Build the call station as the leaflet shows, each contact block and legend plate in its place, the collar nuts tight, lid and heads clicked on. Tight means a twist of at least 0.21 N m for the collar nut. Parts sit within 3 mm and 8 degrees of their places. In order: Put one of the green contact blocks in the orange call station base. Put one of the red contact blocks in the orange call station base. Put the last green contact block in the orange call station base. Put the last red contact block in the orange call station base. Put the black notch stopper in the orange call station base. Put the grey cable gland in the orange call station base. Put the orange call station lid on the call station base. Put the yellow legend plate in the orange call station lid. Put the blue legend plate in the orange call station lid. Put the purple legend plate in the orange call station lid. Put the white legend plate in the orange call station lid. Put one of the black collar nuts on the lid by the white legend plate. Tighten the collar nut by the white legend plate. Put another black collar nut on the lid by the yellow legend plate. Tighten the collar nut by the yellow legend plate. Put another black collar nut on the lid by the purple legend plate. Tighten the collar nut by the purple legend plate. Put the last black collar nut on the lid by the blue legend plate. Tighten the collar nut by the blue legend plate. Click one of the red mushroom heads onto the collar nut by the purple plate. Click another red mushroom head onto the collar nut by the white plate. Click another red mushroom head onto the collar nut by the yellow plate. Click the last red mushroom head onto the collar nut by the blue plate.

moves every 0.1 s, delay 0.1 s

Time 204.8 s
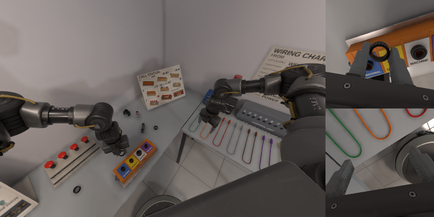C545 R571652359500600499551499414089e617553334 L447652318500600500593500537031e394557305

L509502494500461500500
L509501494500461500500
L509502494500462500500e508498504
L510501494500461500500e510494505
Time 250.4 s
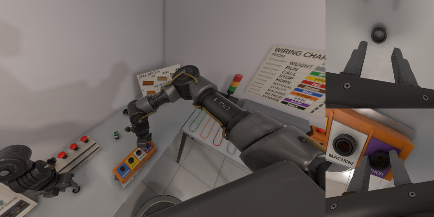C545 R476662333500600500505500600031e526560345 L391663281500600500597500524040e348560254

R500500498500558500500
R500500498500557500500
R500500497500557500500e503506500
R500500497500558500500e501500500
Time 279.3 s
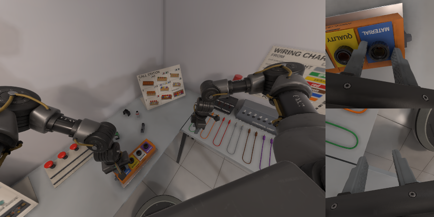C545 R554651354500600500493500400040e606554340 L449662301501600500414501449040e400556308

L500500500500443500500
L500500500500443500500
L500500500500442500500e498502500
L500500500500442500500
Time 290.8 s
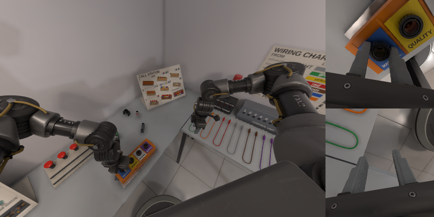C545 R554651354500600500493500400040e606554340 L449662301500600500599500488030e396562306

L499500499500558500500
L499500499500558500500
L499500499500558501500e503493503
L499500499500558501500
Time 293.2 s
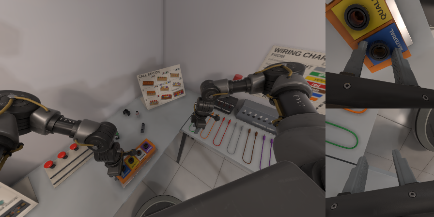C545 R554651354500600500493500400040e606554340 L449662301500600500510500401040e398559307

L500500500501443500500
L499499500501442500500
L500500500500443500500
L500500500500443500500e500505499
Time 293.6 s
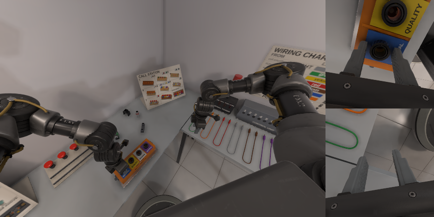C545 R554651354500600500493500400040e606554340 L448662301500600501586500449040e397561307

L500500500500442500500
L500500500500442500500
L500500499500442500500e500504499
L500500499500443500500
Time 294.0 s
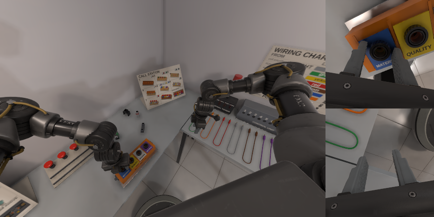C545 R554651354500600500493500400040e606554340 L449662301500600500595500530040e396563306

L500500500500443500500
L500500500500442500500
L500500500500442500500e499503499
L500500500500442500500
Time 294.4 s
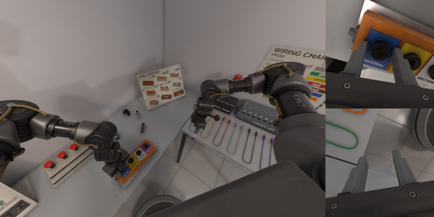C545 R554651354500600500493500400040e606554340 L449662301500600500543500590040e395565305

L500500500500443500500
L500500500500443500500
L500500500500446500500e499503499
L500500499500465500500
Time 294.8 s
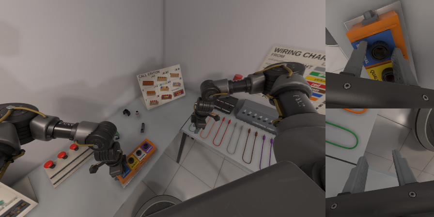C545 R554651354500600500493500400040e606554340 L449662301500600500463500593040e394567305

L500500500500486500500
hold
L500500500
L500500499500501500460
hold
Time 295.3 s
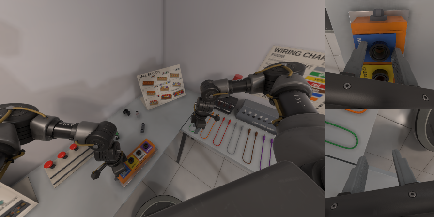C545 R554651354500600500493500400040e606554340 L449662301500600500444500583040e394567305

hold
hold
L501499500500503500500
L500499500500521500500
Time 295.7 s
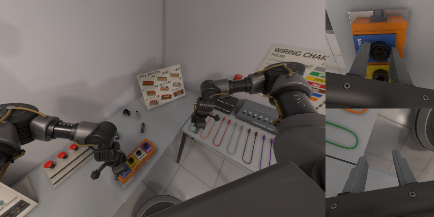C545 R554651354500600500493500400040e606554340 L449662301500600500444500583030e394567305

L500500500500540500500
L500500500500551500500
L501500499500552500500e502495502
L501500499500553500500
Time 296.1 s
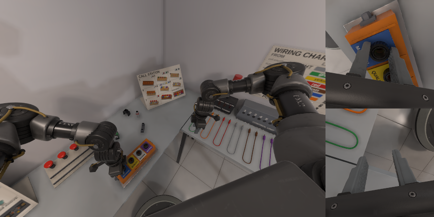C545 R554651354500600500493500400040e606554340 L448662301500600500488500599030e394567305

L501500499500552500500
L500499499500552500500e503493502
L500500499500553500500
L500500499500553501500
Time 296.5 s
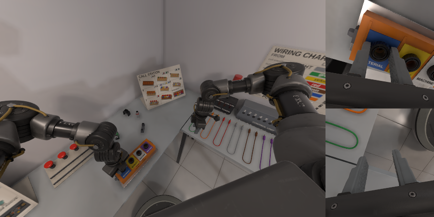C545 R554651354500600500493500400040e607554340 L449663301500600500559500581030e395565305

L500500499500553501500
L500500499499552501500
L500500498499552501500e504494503
L500499498500553501500
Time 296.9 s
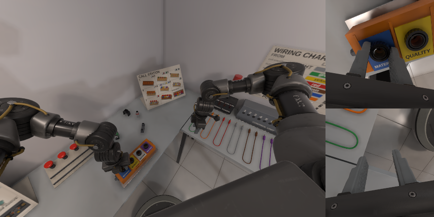C545 R554651354500600500493500400040e606554340 L449663301500600500598500518030e396564306

L500499498500553501500
L499499498500553501500
L499499499500553501500e503492503
L499499499500552501500
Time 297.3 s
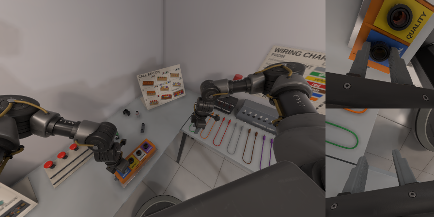C545 R554651353500600500493500400040e606554340 L449663301500600500583500445030e397562306

L499499499500552501500
L499499499500552501500
L499499499500552501500e504493503
L499499499500547500500
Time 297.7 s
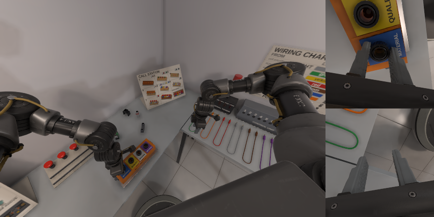C545 R554651353500600500493500400040e606554340 L449662301500600500524500403030e398559307

L499499499500540500500
L499499499501530500500
L499499499501522500500
L499499500500513500500
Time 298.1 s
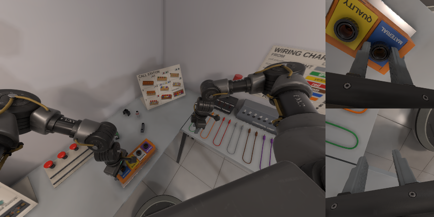C545 R554651354500600500493500400040e606554340 L449663301501600500471500404030e398558308

hold
hold
hold
L499499500501501501510
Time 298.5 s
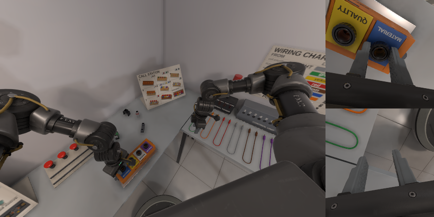C545 R554651354500600500493500400040e606554340 L449663301501600500458500409030e398558308

hold
hold
L499499500500501500500
hold
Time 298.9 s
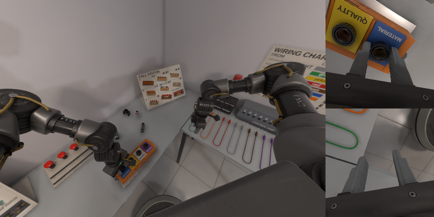C545 R554651354500600500493500400040e606554340 L449663301500600500457500409030e399558308

hold
hold
hold
hold
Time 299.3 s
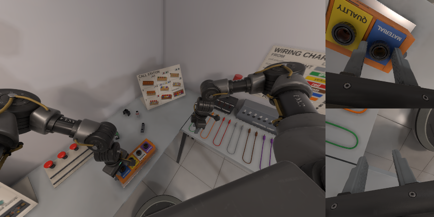C545 R554651354500600500493500400040e606554340 L449662301500600500457500410040e399558308

hold
L500494500
Re500499500 L499482500e500481500
L490475506500497501500
L475477516501492502500
